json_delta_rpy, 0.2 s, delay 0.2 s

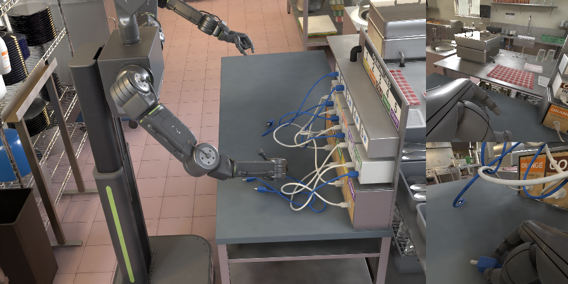R 498 -13 20, -47 54 -69, 76 65 0, 4, tips 12 27 104, 14 50 105, 6 37 54, -8 34 49, -18 33 44. L 446 365 332, 45 -54 -71, -76 -65 1, 15, tips 13 -20 104, 13 -59 105, 5 -36 63, -8 -34 55, -18 -33 50. Base. Camera 428 -1563 1178, -7 83 -55, 100 3 -9

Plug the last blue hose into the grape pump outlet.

{"right": {"position": {"x": -1.2, "y": -11.3, "z": 13.7}, "rotation": {"roll": -0.2, "pitch": 0.7, "yaw": -5.8}, "grip": 0.00}}
